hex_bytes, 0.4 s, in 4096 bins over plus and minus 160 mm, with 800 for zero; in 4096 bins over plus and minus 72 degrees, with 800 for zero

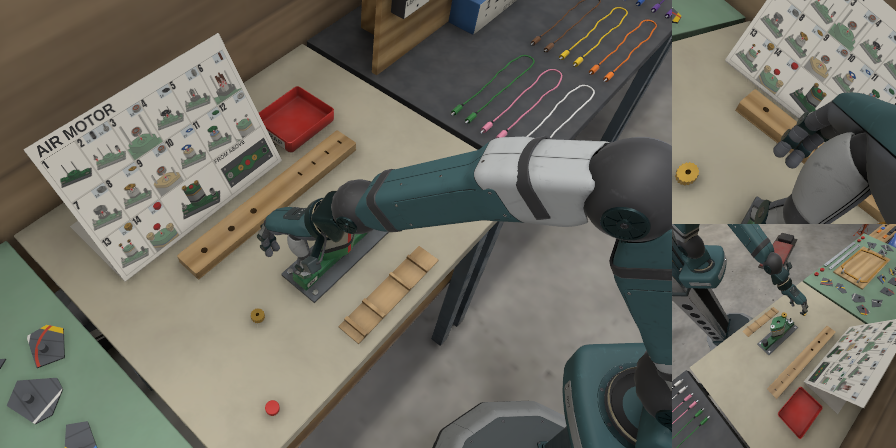R -89 834 516, -11 99 -10, -77 -2 64, 44, tips 15 17 124, 21 76 125, 4 76 125. Base. Camera 964, 0 82 58, 100 0 0

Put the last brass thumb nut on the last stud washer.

A5D86BB1A826754673899800800800800800800800800800800800800
